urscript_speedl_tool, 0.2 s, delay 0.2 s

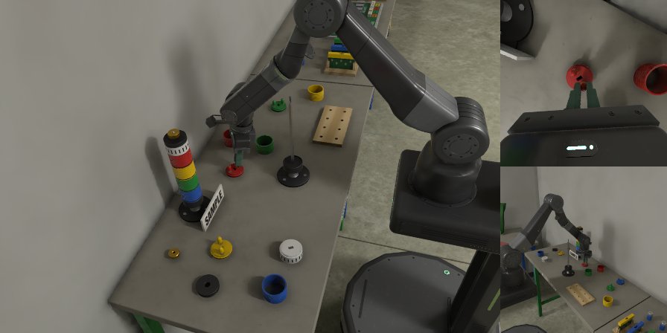R -126 870 953, -18 98 -3, -16 0 99, 11. Base. Camera 911, -7 69 72, 99 10 0

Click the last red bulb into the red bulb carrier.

speedl(in_tool([-0.003, -0.004, 0.013, 0.00, 0.00, 0.00]), a=5)
rq_move(255)
set_base([0.000, 0.000, 0.00])
